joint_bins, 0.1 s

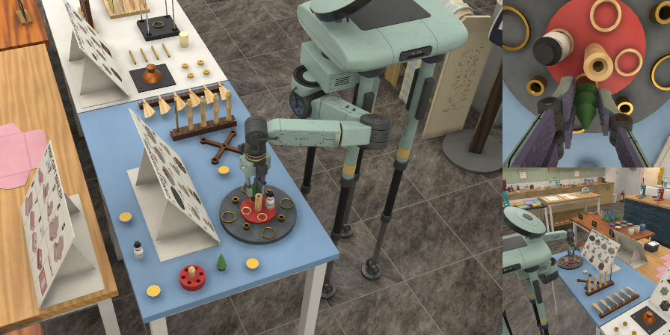R joints -102 108 76 119 68 93 60, 538 250 79, 0 0 -100, 98 18 0, 22. Torso joints 616. Base. Camera 1065 1433 1430, -29 -66 -70, -93 38 2

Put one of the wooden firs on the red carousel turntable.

128 127 129 128 129 128 128 35 128 128 128 128
